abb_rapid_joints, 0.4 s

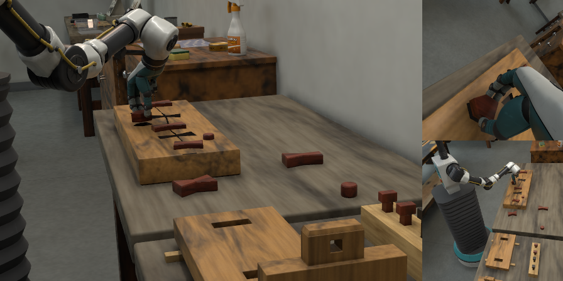R joints 43 -8 65 25 -87 -58, 605 -72 96, 3 -1 -100, 42 91 0, 34, tips 16 21 124, 24 70 126, 6 70 125, -10 43 56, -22 42 51. Torso joints 375. Base. Camera -753 -1164 443, 81 53 -24, 54 -84 -5
MoveAbsJ [43.0,-7.6,65.3,25.4,-86.6,-58.5], vmax, fine, tool0;
g_MoveTo 33.8;
Set_thumb [16.3,20.9,124.5];
Set_index [24.0,69.6,125.5];
Set_middle [6.3,69.8,125.5];
Set_ring [-10.4,43.3,55.5];
Set_little [-22.1,42.1,50.8];
Set_torso [375.1];
Set_base [0.0,0.0,0.0];

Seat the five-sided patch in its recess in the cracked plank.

MoveAbsJ [41.0,-8.0,67.4,24.2,-84.6,-59.5], vmax, fine, tool0;
g_MoveTo 18.8;
Set_thumb [17.2,30.7,122.6];
Set_index [23.4,64.6,124.5];
Set_middle [6.2,65.3,124.3];
Set_ring [-10.6,43.7,55.4];
Set_little [-21.7,42.1,50.7];
Set_base [-0.1,0.0,0.0];
